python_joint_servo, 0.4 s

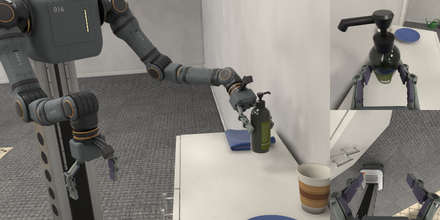R joints 22 0 83 0 -105 0, 531 -216 115, 0 0 -100, 0 -100 0, 106. L joints 17 25 72 63 -43 -48, 676 320 156, 78 -34 -53, -40 -92 0, 61. Torso joints 831. Camera 1273 -592 565, -72 62 -30, 67 74 -8
right.servo_j([0.386, 0.000, 1.451, 0.000, -1.836, 0.001])
right.gripper.move(0.106)
left.servo_j([0.292, 0.434, 1.259, 1.100, -0.755, -0.844])
left.gripper.move(0.061)
torso.move(0.831)

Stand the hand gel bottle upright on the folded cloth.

right.servo_j([0.385, 0.000, 1.451, -0.001, -1.835, 0.000])
left.servo_j([0.103, 0.746, 1.314, 1.588, -0.782, -1.070])
left.gripper.move(0.041)
